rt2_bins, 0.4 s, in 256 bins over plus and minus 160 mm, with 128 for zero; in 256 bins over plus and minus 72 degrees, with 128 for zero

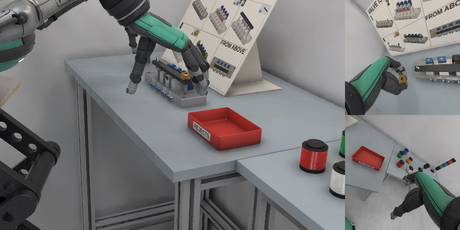R 410 -170 187, 0 0 -100, 99 17 0, 96, tips 15 -12 123, 21 106 124, 4 106 125, -13 107 122, -28 104 102. L 331 437 101, 0 0 -100, -55 -84 0, 19, tips 14 -30 124, 23 -60 124, 6 -67 125, -10 -43 56, -22 -41 51. Camera 410 -1021 466, 1 93 -36, 100 -1 2

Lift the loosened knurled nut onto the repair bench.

0 128 128 128 128 128 128 0 128 128 128 128 128 128 128 128 128 128 128 128 128 128 128 127 148 113 128 128 99 247 129 128 129 128 128 128 128 128 128 128 128 128 128 128 128
